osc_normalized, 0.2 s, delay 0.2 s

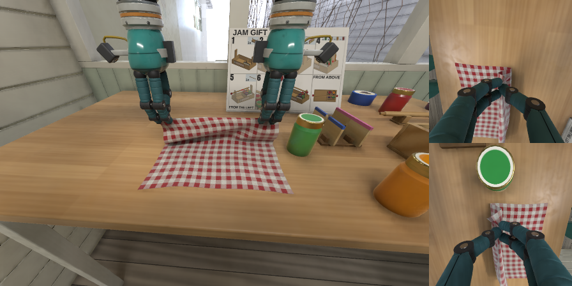R 489 -80 91, 1 0 -100, -100 -4 -1, 0, tips 0 -7 146, 12 5 147, -12 4 147. L 474 142 91, 0 0 -100, 100 4 0, 0, tips 0 6 147, 12 -5 147, -12 -5 147. Base. Head 5 35. Camera 196 8 221, 82 7 -57, 9 -100 0

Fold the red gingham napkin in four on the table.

[-0.068, -0.003, -0.064, 0.004, -0.051, -0.007, 1.00, 0.000, 0.000, 0.000, 0.000, 0.000, 0.000, 0.000, 0.000, 0.000, -0.069, -0.004, -0.064, 0.005, -0.048, 0.002, 1.00, 0.000, 0.000, 0.000, 0.000, 0.000, 0.000, 0.000, 0.000, 0.000, 0.000, 0.000, 0.000, 0.000, 0.000]
